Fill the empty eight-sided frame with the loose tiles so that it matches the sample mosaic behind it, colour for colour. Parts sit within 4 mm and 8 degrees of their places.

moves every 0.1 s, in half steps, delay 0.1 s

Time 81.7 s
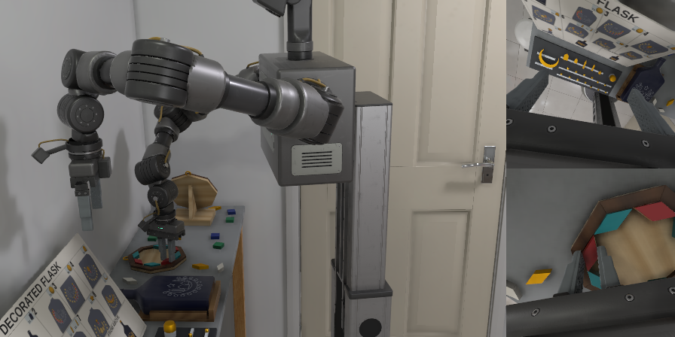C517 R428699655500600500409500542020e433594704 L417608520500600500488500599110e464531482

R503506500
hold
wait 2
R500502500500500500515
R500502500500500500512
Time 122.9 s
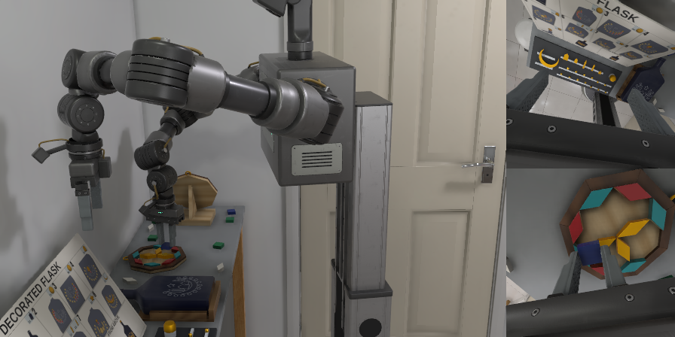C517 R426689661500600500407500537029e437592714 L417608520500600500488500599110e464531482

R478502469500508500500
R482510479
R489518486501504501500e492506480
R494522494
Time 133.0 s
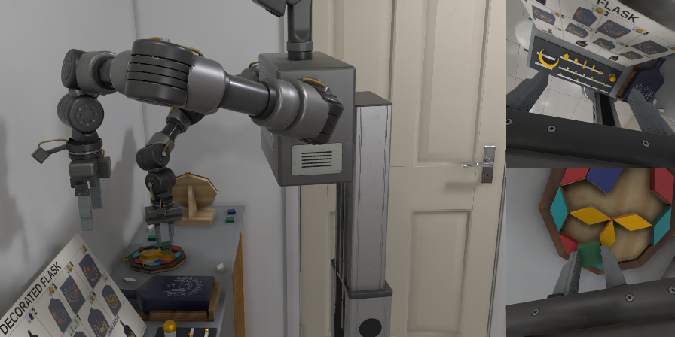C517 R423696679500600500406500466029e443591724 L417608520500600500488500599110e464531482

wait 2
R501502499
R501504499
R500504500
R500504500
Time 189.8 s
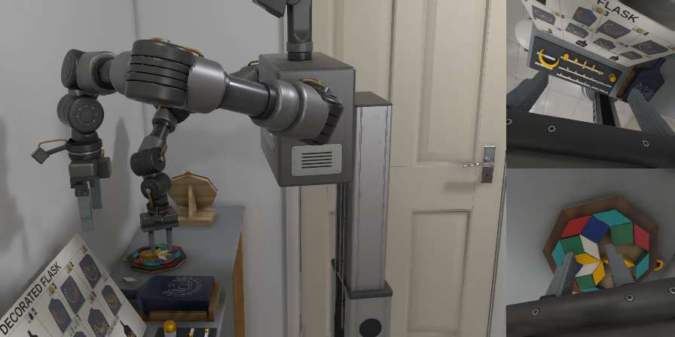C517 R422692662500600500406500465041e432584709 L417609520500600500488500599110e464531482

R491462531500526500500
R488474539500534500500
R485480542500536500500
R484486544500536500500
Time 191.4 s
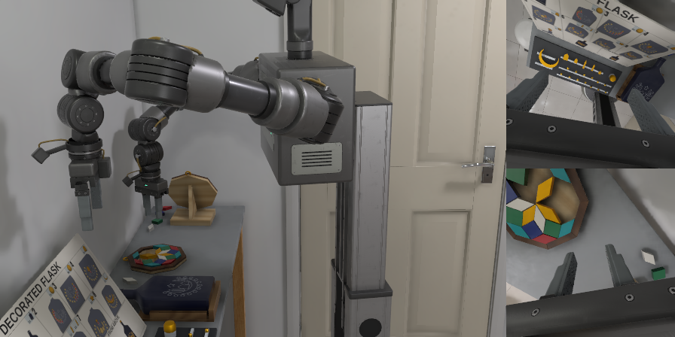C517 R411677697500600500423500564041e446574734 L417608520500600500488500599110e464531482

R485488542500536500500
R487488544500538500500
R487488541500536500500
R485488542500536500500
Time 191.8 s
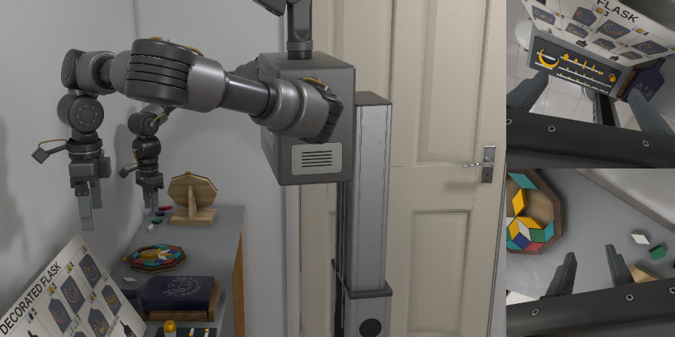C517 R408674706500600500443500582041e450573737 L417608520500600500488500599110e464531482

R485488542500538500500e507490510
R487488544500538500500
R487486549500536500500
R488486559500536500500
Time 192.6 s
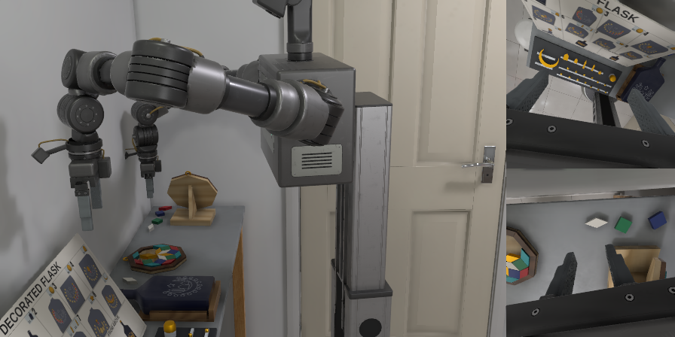C517 R404670733500600500493500600041e456572744 L417608520500600500488500599110e464532482

R502496605500524500500e511494509
R504494605501518499500
R504492602503512500500
R506494592501506501500
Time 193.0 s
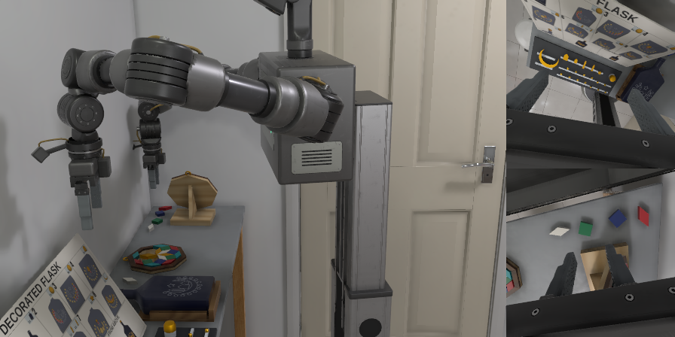C517 R404669755500600500507500600041e458571745 L417609520500600500488500599110e463531482

R506496586
R506498575
R506496564501500499500
R504494550
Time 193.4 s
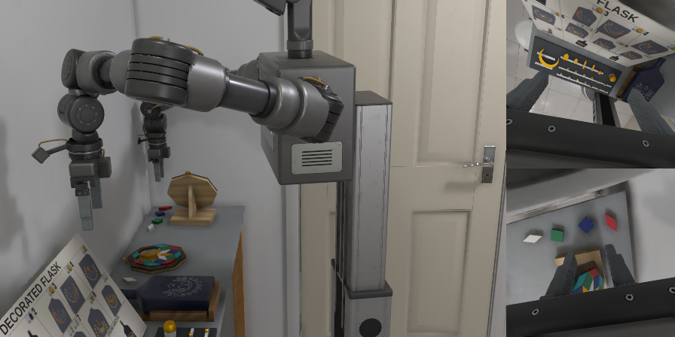C517 R406668771500600500508500600041e455574742 L417608520500600500488500599110e463531482

R502494537e482510484
R501496524e490506490
R500496517e492506491
Re493504493
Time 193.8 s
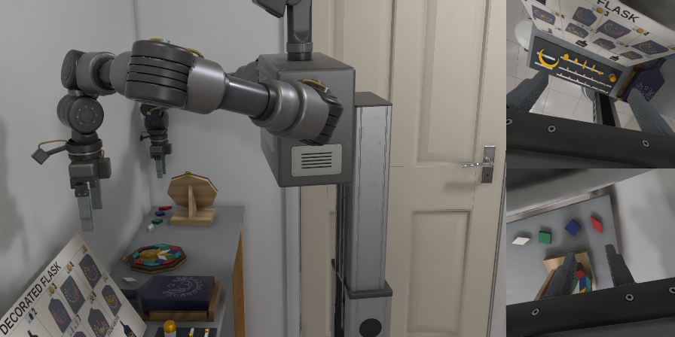C517 R406667777500600500508500600041e451576739 L417608520500600500488500599110e464532482

R501500504
hold
hold
hold
R501506499 L500508500
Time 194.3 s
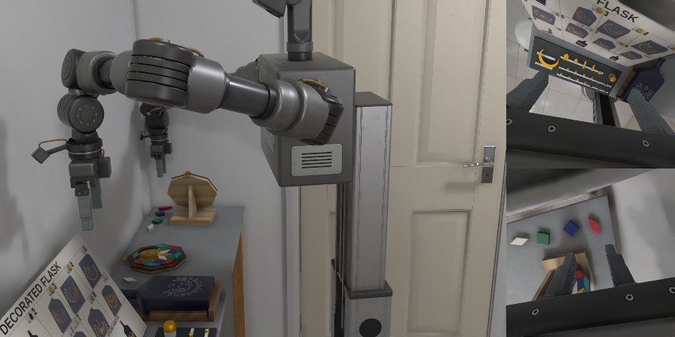C517 R406668777500600500508500600041e451576738 L417609520500600500488500599110e464532482

R500520500e503520503 L500520500e500520500
R500536500e503536503 L500536500e500536500
R500548500e501550501 L500548500e500548500
R499556501e500556497 L500554500e499552499
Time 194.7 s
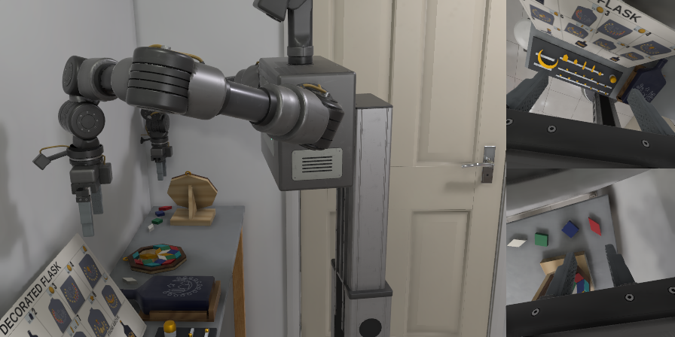C517 R406673777500600500508500600041e451583738 L417614520500600500488500599110e463538482

R500558500e499556496 L500556500e499554499
R500550500e499552499 L501552499e499550499
R501546499e500550500 L501550499e500548500
R500546500e501548501 L501546499e500546500
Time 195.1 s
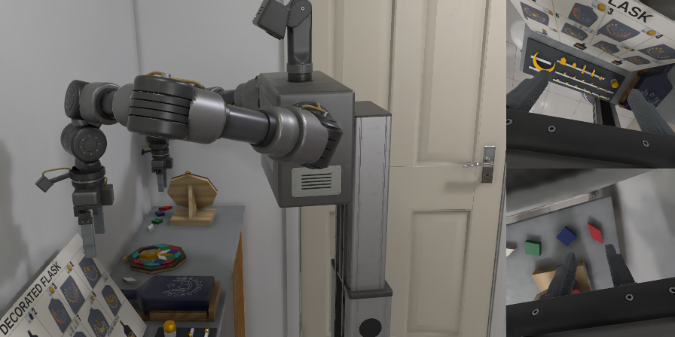C517 R406685777500600500508500600041e451594738 L417626520500600500488500599110e463549482

R500548500e501546501 L500546500e500546500
R500548500e500548500 L500546500e500548500
R500544500e501546501 L500544500e500546500
R500536500e504540504 L500538500e501542501
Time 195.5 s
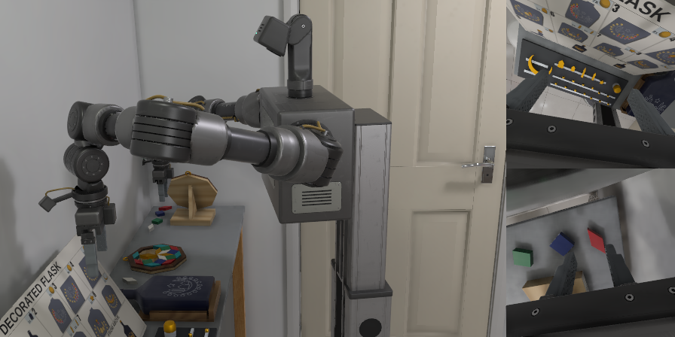C517 R406695777500600500508500600041e451604738 L417636520500600500488500599110e463559482

R500522500e504526507 L500524500e501528501
Re503510503 Le500512500
hold
hold
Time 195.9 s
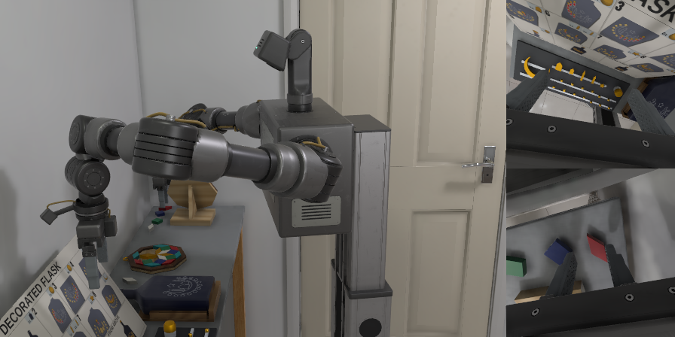C517 R406698778500600500508500600041e451607738 L417639520500600500488500599110e464563482

R501502499 L501502499
hold
R500502500
R501506504
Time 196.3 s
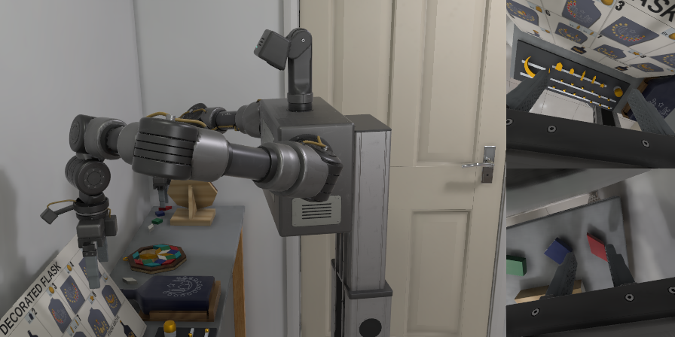C517 R406699777500600500508500600041e451607738 L417640520500600500488500599110e464563482

R501510507
R500514506
R500514503
R500512503
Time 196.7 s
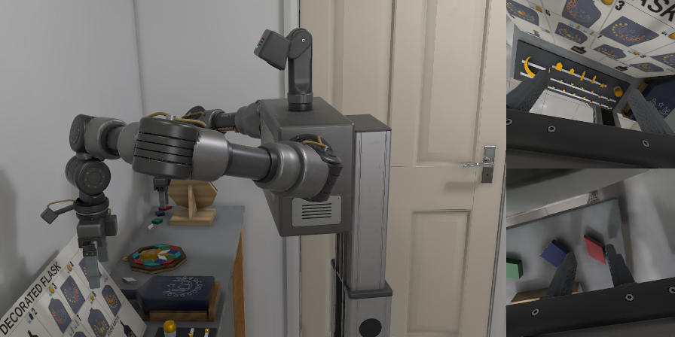C517 R406701778500600500508500600041e450610736 L417640520500600500488500599110e464563482

R499508501
hold
hold
hold
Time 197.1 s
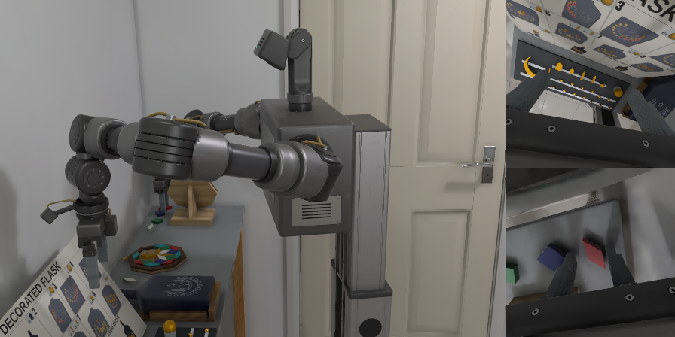C517 R406702779500600500508500600041e449612735 L417640520500600500488500599110e464563482

R500500500500500500474
hold
hold
hold
hold
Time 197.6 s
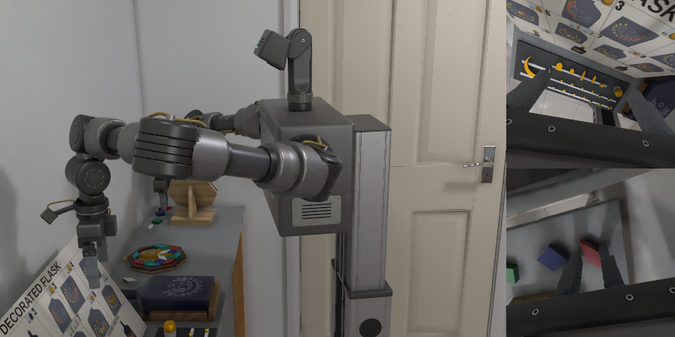C517 R406703779500600500508500600020e449612735 L417640520500600500488500599110e464563482

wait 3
R500490500
R500480500
R500462497
R502444493
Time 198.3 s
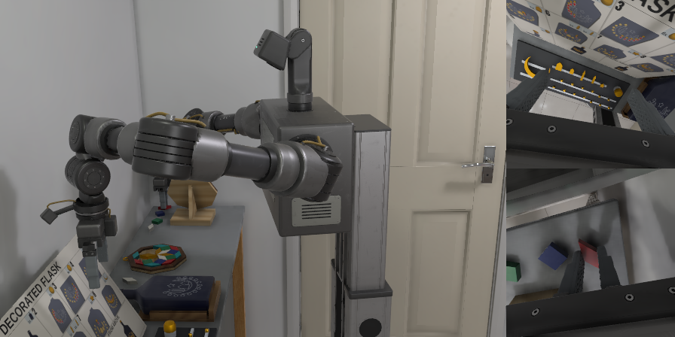C517 R406700779500600500508500600020e450608737 L417640520500600500488500599110e464563482

R503424492
R502412487
R499412470
R496424450
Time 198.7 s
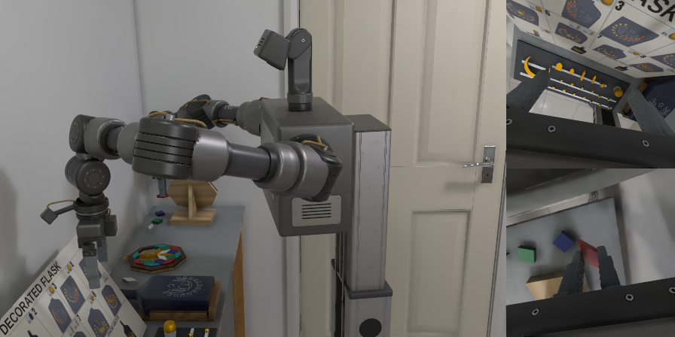C517 R406683776500600500508500600020e456595744 L417640520500600500488500599110e464563482

R494454425
R491482405e525478520
R490498398e511482509
R489502397499498501500e501488499
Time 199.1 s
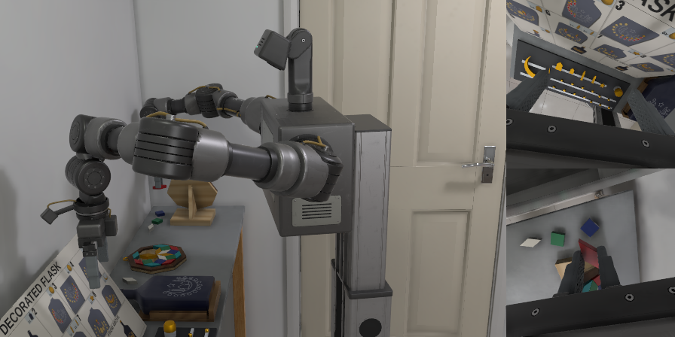C517 R404675760500600501508499600020e461589748 L417640520500600500488500599110e464562482

R491506394497496500500
R496508390499494499500e486496491
R499506392499492499500e480488486
R503508397499490501500e480490486
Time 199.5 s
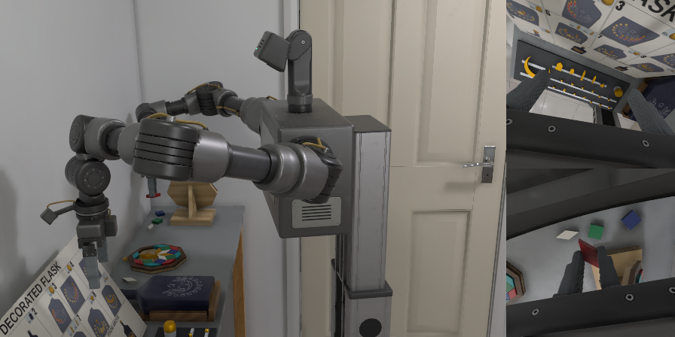C517 R403676738500600501505499600020e459587746 L417639520500600500488500599110e464562482

R505512402497486500500e480500483
R505514405499484499500
R508520411499484499500
R504516412500484500500
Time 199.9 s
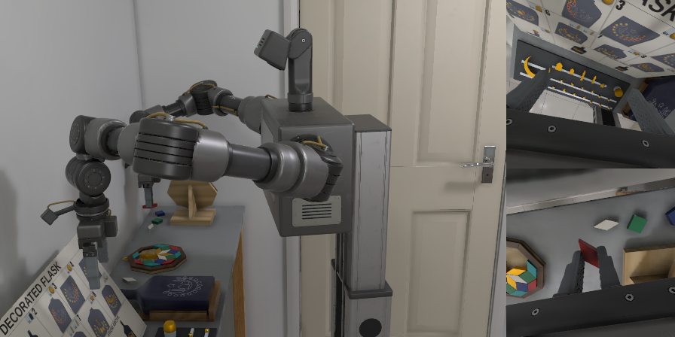C517 R404679717500600501494499600020e454588742 L417640520500600500488500599110e464563482

R507520418500482500500
R507518424500482500500
R508516431499484499500
R505514434497484500500e472502471
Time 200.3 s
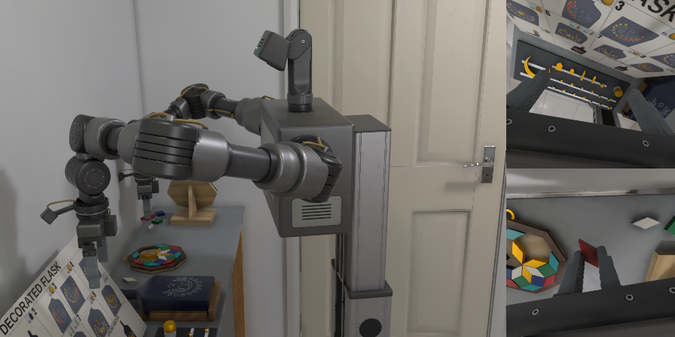C517 R405683701500600501482499598020e447590735 L417640520500600500488500599110e464563482

R505512439499486501500e474500470
R505510442500486500500
R505512445500488500500
R502512451500488500500
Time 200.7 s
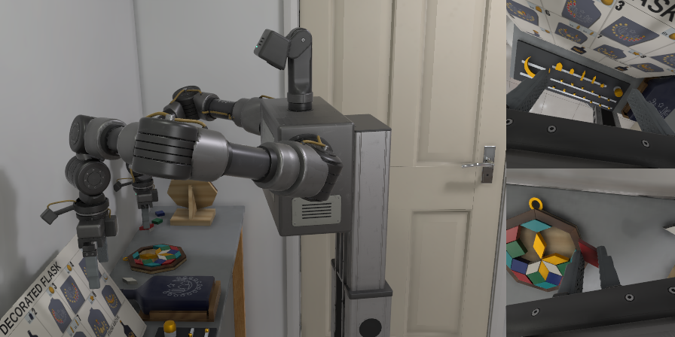C517 R406685688500600500472500596020e441591728 L417640520500600500488500599110e464563482

R503516460500490500500
R503518466500492500500
R502524479500494500500
R502528490
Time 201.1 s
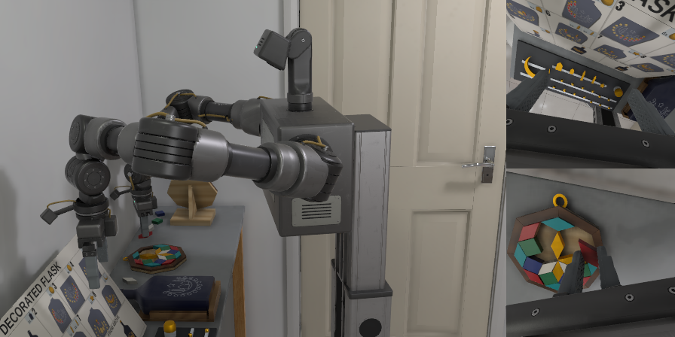C517 R407689679500600501465499594020e437593723 L417640520500600500488500599110e464563482

R500528497
R500524500
R499518501
R500514500
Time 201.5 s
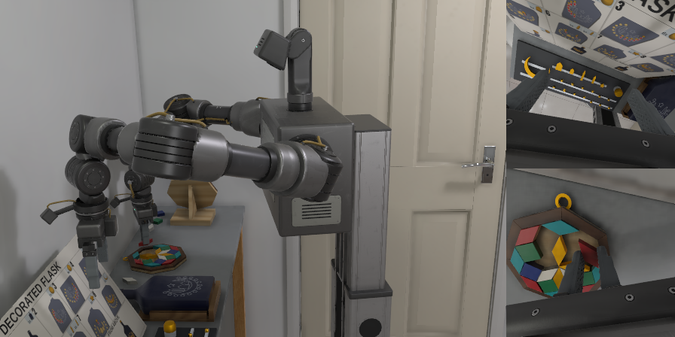C517 R407694679500600501465499594020e437597722 L417640520500600500488500599110e464563482

R501512499
R500508500
hold
R500500500
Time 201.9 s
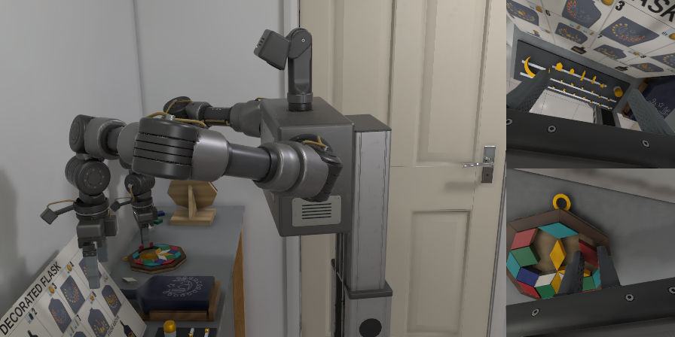C517 R406697679500600501465499594020e436598722 L417640520500600500488500599110e464563482

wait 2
R500500500
R499502499
hold
R500504500
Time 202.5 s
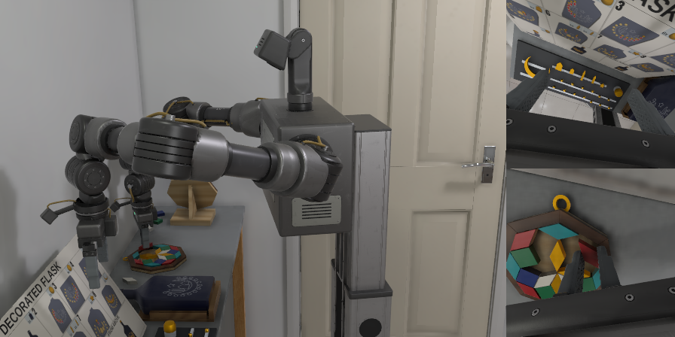C517 R406697678500600501465499594020e436598722 L417640520500600500488500599110e464563482

R500504500
R499504501
R500504500
R501504501
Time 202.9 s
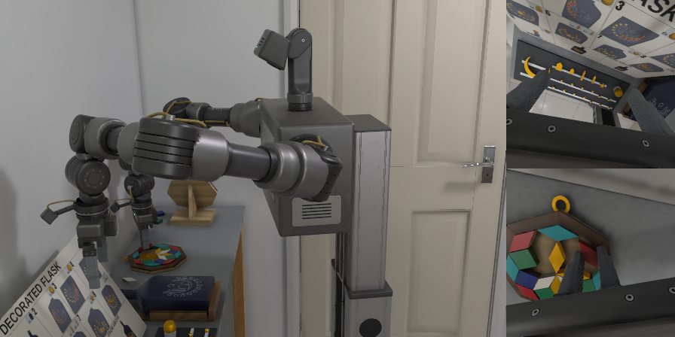C517 R406698679500600501465499594020e436599722 L417640520500600500488500599110e464563482

hold
hold
hold
R500504500
R497506500
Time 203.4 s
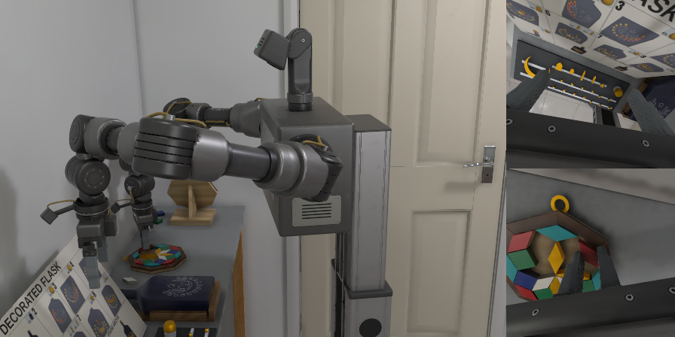C517 R406698679500600501465499594020e436599722 L417640520500600500488500599110e464563482

R497506500
R497506500
hold
hold
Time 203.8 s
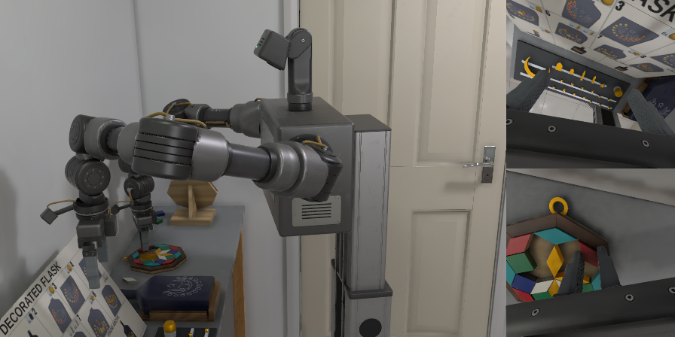C517 R406700679500600501465499594020e436600721 L417640520500600500488500599110e464563482

hold
R500498500500498500514
R500500500500498500509
hold
hold
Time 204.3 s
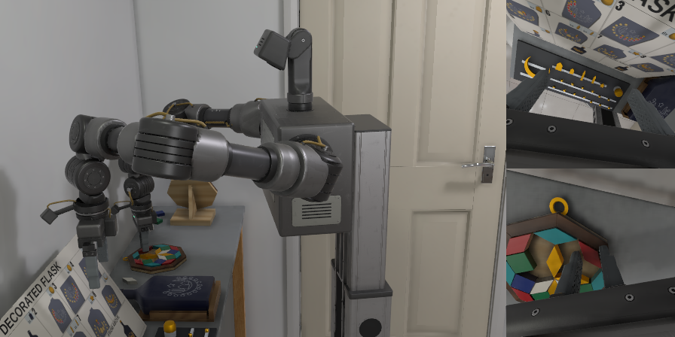C517 R406700679500600501464499593029e436600721 L417640520500600500488500599110e464563482

hold
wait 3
R501490501500500500517
R501478501
R501460501
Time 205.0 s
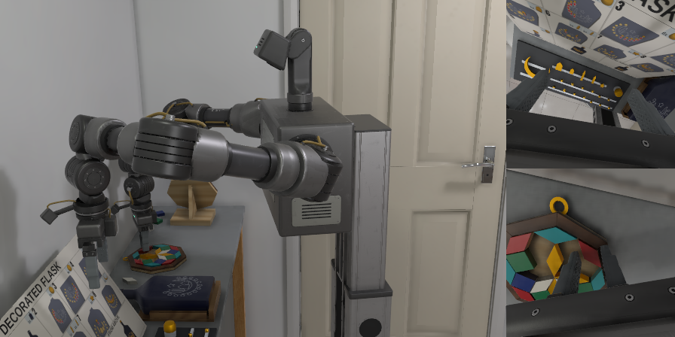C517 R406698679500600500464499593031e436598722 L417640520500600500488500599110e464563482

R500448508500504500500
R497444534500512500500
R496448562500518500500
R493456588500526500500
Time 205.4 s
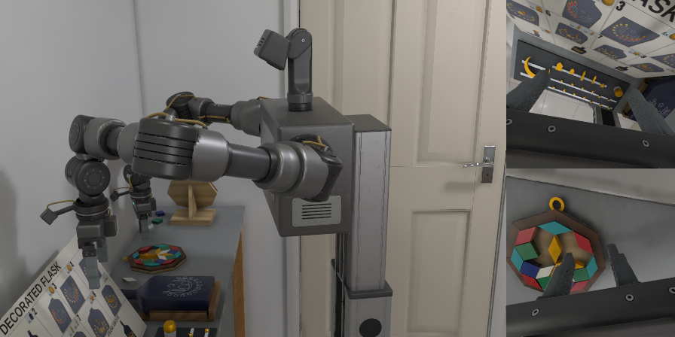C517 R405687686499600501471499596046e441593728 L417640520500600500488500599110e464563482

R492464600500530500500
R493470605500530500500e547482552
R494472603500530500500e545482543
R497476606500532500500e543486539
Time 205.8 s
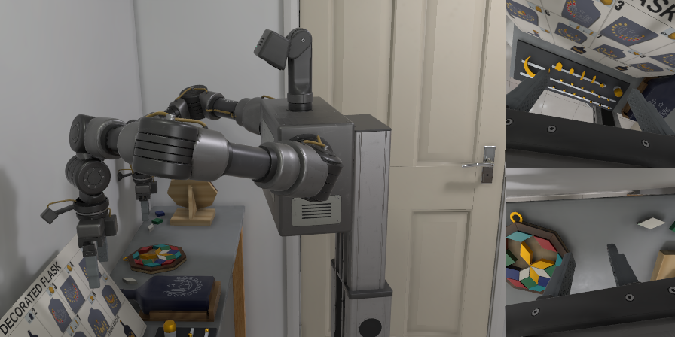C517 R404680707499600500493500600046e450589739 L417640520500600500488500599110e464563482

R497478603500534500500e538482533
R499480605500536500500e534482526
R500486609501536499500e531490523
R500488606501536499500
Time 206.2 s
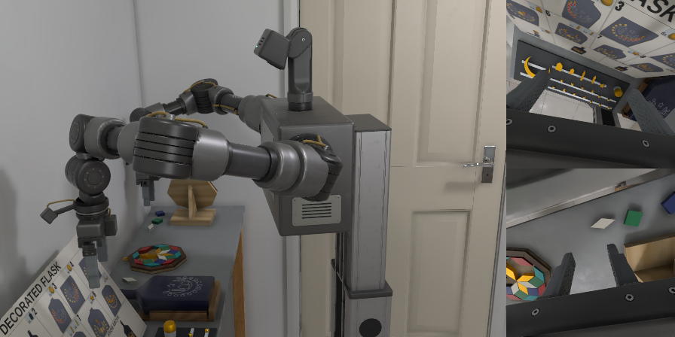C517 R404676730500600500518500598046e458586745 L418640520500600500488500599110e464563482

R496484599501538501500
R500490595501538501500
R500492589500538500500
R501498572501538499500
